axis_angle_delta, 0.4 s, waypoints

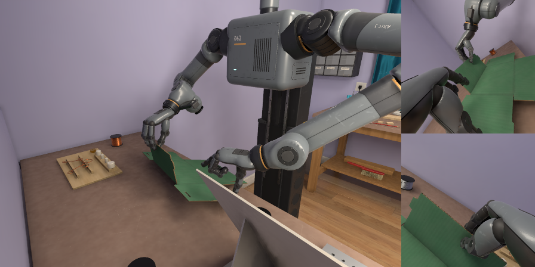R 477 -100 147, 24 15 -96, 97 5 25, 0, tips 18 39 123, 24 55 124, 6 52 124, -13 51 120. L 402 143 108, 20 -42 -88, -39 79 -47, 70, tips 17 13 121, 29 -105 124, 6 -44 75, -13 -41 67. Base. Camera 780 574 445, -56 -76 -34, -80 60 -2

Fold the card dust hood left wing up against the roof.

right position: 0.0 0.0 0.0; rotation: -0.17 -0.88 0.45 0.1; thumb: -0.1 1.3 -0.5; index: -0.1 -1.1 -0.5; middle: 0.0 -0.6 -0.3; ring: 0.0 -0.1 0.0
left position: 0.0 0.0 0.0; gripper: 7.6; thumb: 0.0 -0.1 0.1; index: 0.0 -0.1 0.0; middle: 0.0 -2.1 3.7; ring: 0.0 -0.7 3.1
base: 0.0 0.0 0.0
